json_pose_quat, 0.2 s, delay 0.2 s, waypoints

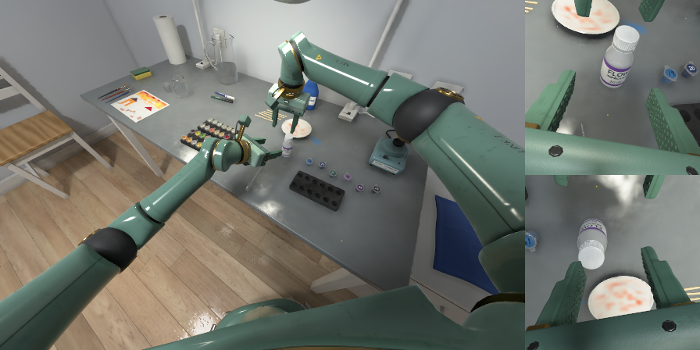R 645 -170 130, 8 2 -100, 59 81 6, 54. L 599 -115 87, 47 -75 -46, -85 -53 1, 68. Camera 188 -13 501, 58 -11 -80, -18 -98 0
{"right": {"position": [0.645, -0.170, 0.130], "rotation": [0.035, 0.311, 0.950, 0.022], "gripper": 0.054}, "left": {"position": [0.599, -0.115, 0.087], "rotation": [0.254, 0.749, -0.412, 0.453], "gripper": 0.068}}

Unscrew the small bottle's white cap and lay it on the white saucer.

{"right": {"position": [0.639, -0.190, 0.129], "rotation": [-0.003, 0.377, 0.926, 0.002]}, "left": {"position": [0.602, -0.139, 0.071], "rotation": [0.271, 0.727, -0.418, 0.472]}}
